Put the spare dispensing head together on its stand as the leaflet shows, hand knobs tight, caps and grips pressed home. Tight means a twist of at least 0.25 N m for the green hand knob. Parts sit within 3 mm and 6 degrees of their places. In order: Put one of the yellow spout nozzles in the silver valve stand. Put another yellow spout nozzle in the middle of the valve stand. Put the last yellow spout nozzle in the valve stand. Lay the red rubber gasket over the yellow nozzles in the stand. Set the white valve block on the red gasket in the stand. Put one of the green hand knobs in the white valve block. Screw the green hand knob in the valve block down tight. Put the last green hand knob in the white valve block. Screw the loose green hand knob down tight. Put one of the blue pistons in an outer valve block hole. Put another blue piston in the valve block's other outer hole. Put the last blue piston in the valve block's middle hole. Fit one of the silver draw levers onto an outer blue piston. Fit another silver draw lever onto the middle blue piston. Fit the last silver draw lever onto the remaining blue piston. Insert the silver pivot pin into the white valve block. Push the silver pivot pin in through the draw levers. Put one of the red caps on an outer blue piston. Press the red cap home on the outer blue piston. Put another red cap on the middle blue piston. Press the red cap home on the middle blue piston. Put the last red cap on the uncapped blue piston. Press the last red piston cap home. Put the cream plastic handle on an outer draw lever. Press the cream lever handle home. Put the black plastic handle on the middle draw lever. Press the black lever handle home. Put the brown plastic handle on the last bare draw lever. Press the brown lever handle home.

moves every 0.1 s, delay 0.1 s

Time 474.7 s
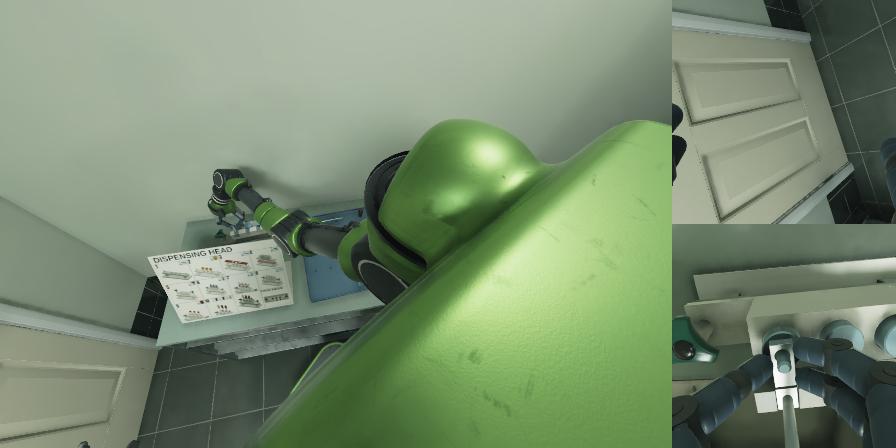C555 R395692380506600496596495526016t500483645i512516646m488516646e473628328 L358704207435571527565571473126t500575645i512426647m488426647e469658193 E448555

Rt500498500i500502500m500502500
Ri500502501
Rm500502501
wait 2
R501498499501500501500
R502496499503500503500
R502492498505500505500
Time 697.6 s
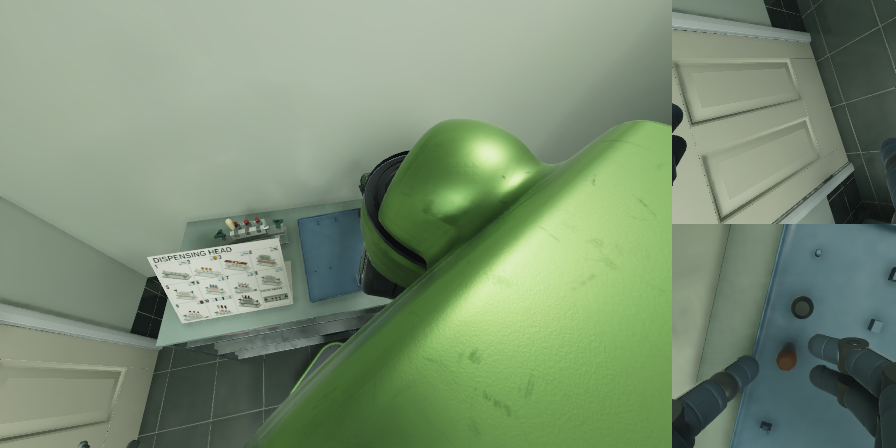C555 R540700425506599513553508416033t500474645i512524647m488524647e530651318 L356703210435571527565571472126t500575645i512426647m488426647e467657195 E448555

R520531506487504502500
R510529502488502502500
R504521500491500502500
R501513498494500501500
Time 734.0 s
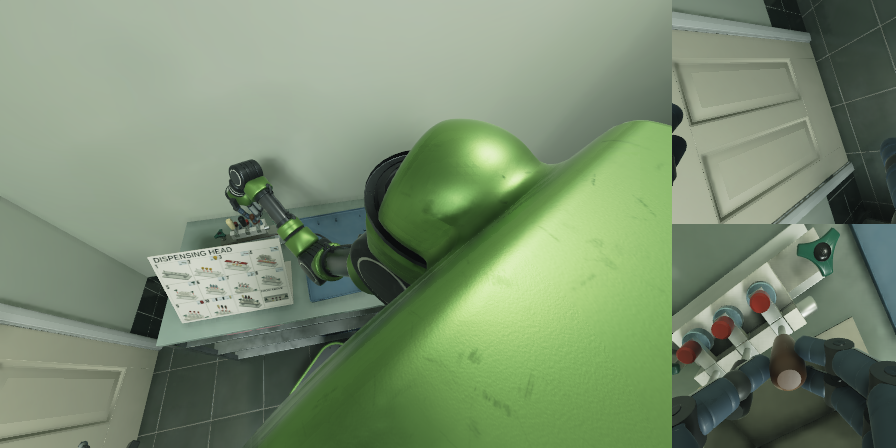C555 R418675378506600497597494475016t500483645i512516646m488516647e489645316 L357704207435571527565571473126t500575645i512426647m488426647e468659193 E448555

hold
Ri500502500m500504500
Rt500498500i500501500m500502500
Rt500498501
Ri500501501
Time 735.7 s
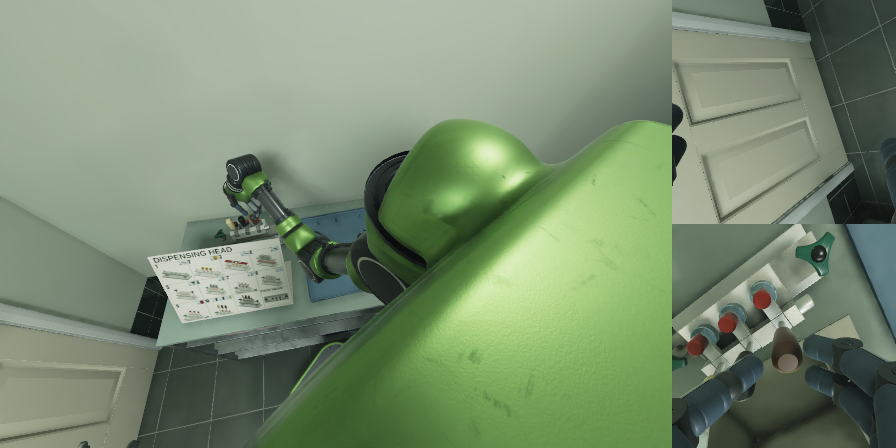C555 R418669378506600497597494475027t500477645i512521647m488521647e488644318 L357704207435571527565571473126t500575645i512426647m488426647e468659193 E448555

R510493499t500505500i500494500
R512496498t500505500i500494500m500494500
Rt500505500i500494500m500494500
R506499499t500505500
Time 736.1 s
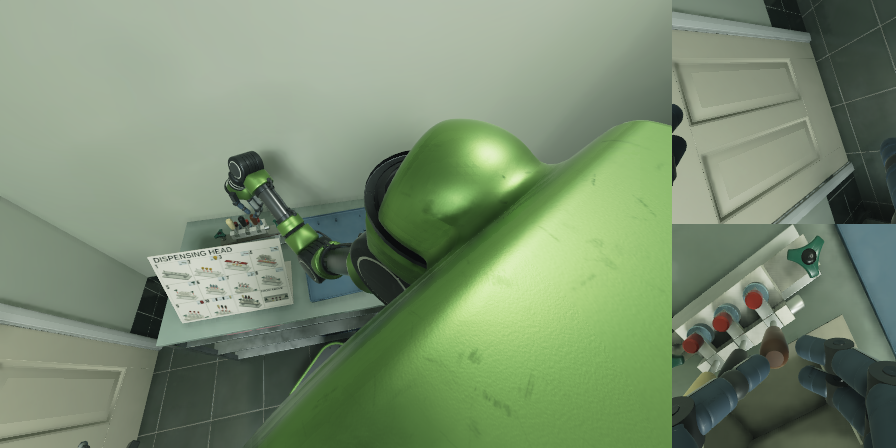C555 R421668378506600497597494475015t500483645i512515647m488515647e490645317 L357704207435571527565571473126t500575645i512426647m488426647e468659193 E448555

Rt500502499i500497499m500498499
Rt500506498i500494498m500495498
Rt500501500i500499500m500499500
hold
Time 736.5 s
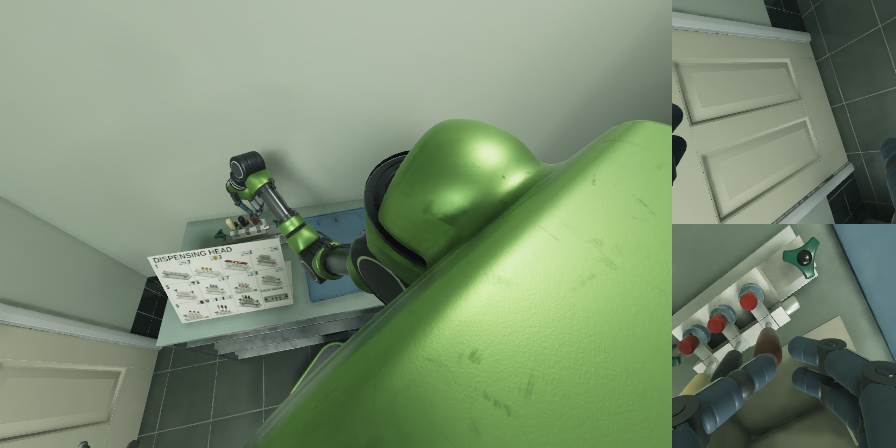C555 R421668378506600497597494475007t500487645i512511647m488512647e490645317 L357704207435571527565571473126t500575645i512426647m488426647e468659193 E448555

Rt500499501
hold
Ri500501500
hold
R501500498
R500501498
R500502497
R500503498
R501505499
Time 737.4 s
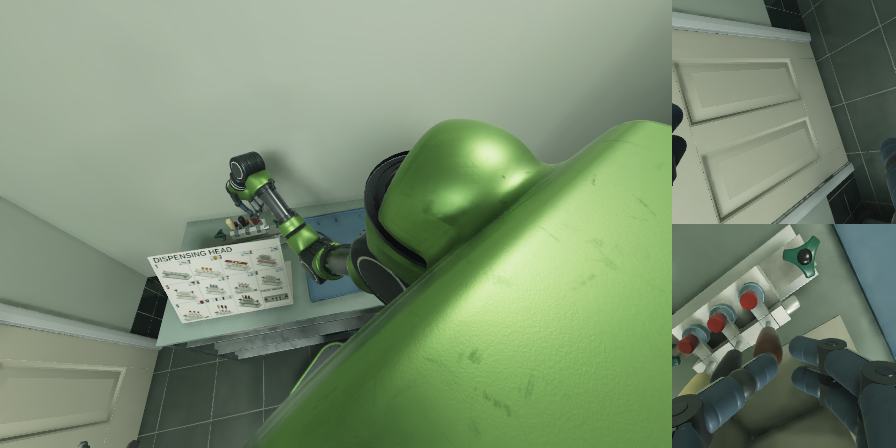C555 R421668377506600497597494475008t500487645i512512647m488512647e490645317 L357704207435571527565571473126t500575645i512426647m488426647e468659193 E448555

R501506499
R501506499
R501508499
R501509499t500498501
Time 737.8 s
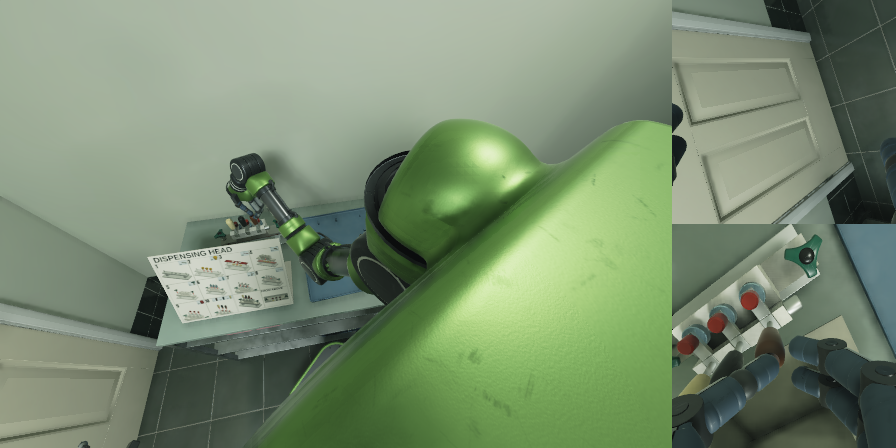C555 R421669378505600498597494475006t500489644i512512647m488512647e490645317 L357704207435571527565571473126t500575645i512426647m488426647e468658194 E448555

R502509499t500497502
R503510499
Rt500495503
Rt500494504
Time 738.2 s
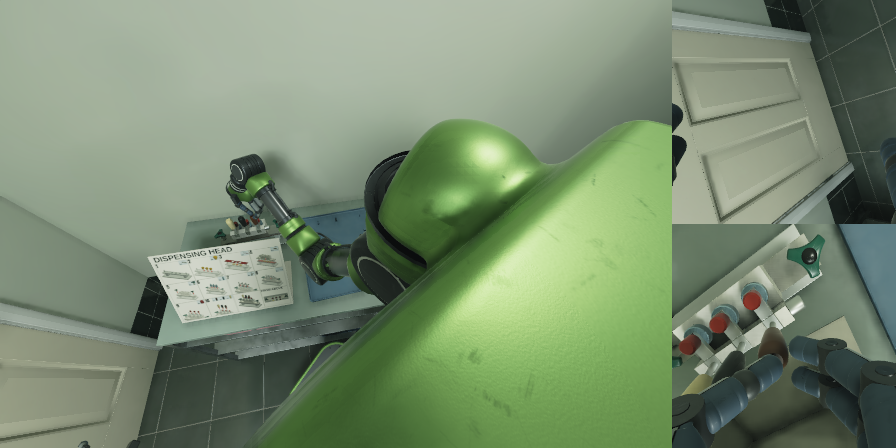C555 R420669378504600498597495475004t500491643i512512647m488512647e490646317 L357704207435571527565571473126t500575645i512426647m488426647e468659194 E448555

R503509498t500493504
Rt500492504
Rt500491504
Rt500490504
hold
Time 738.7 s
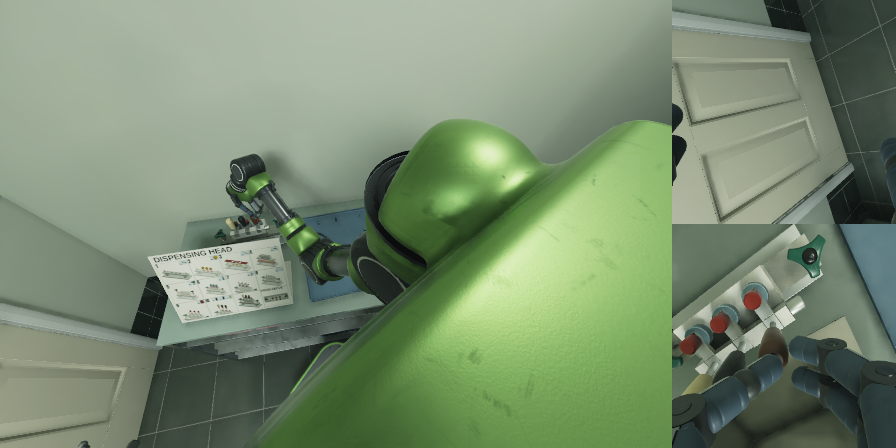C555 R421668380504600498597495474005t500490644i512512647m488512647e490644319 L356703210435571528565571473126t500575645i512426647m488426647e467657196 E448555

Rt500490505
Rt500489505
hold
R503508498t500489504
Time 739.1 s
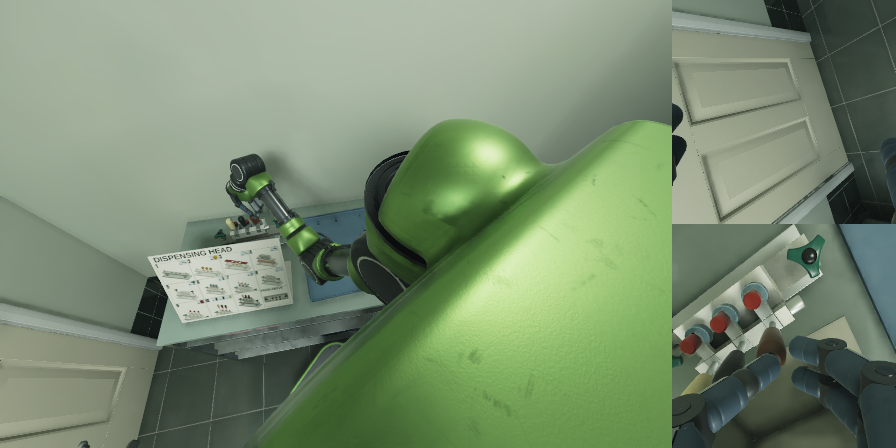C555 R421668380504600498597496474006t500488645i512512647m488512647e490644319 L356703210435571528565571473126t500575645i512426647m488426647e467657196 E448555

R502506498t500489504
R502501498
R501495498
R501489499t500490503
R501482499t500489502i500503500m500503500
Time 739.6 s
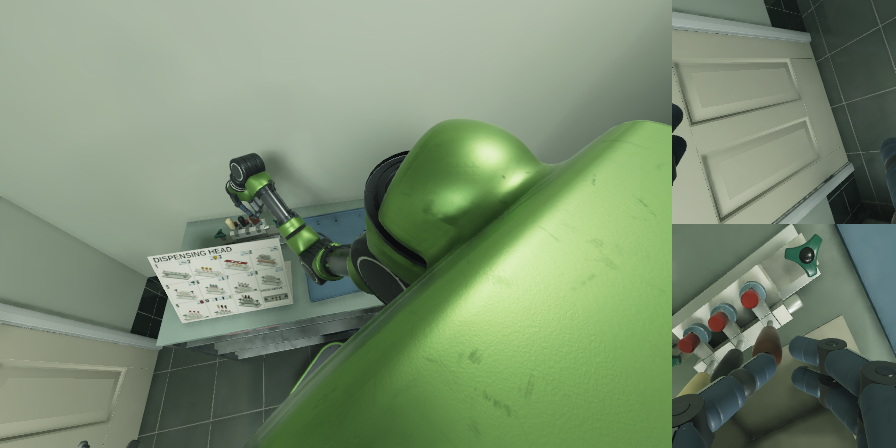C555 R421667380505600497597494474012t500483648i512512647m488512647e489644319 L356703210435571527565571472126t500575645i512426647m488426647e467657195 E448555

R501476499t500489499i500512500m500512500
R502474498t500504497i500503500m500503500
R502477497t500500497i500509500m500509500
R501480498t500503498i500503500m500503500
